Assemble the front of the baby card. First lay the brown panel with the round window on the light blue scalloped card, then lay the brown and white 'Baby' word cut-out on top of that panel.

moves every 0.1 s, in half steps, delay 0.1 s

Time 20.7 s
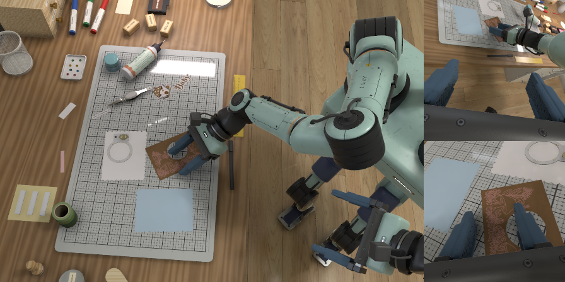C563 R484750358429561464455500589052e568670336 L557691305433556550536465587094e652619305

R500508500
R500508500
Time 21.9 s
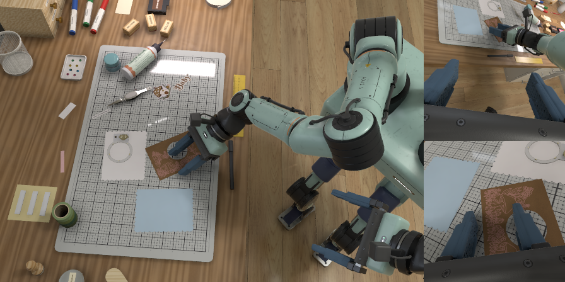C563 R484751358429561464455500589049e568670336 L557691305433556550536465587094e652619305

hold
R500500500500500500497
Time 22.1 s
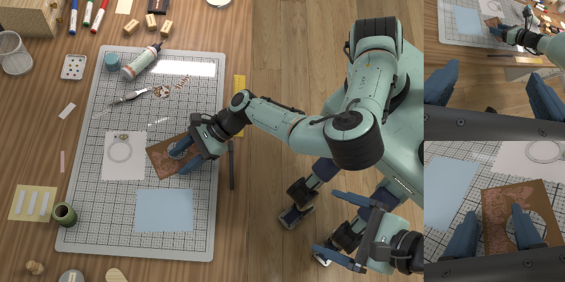C563 R484751358429561464455500589046e568670336 L557691305433556550536465587094e652619305

hold
R500500500500500500497
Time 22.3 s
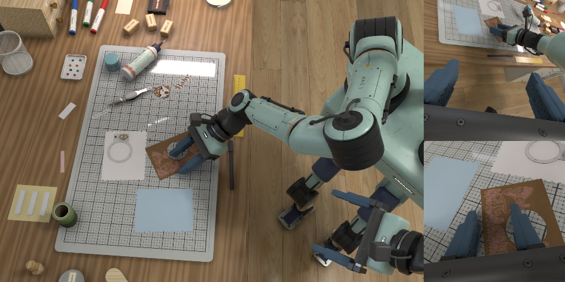C563 R484751358429561464455500589043e568670336 L557691305433556550536465587094e652619305

hold
R500500500500500500497
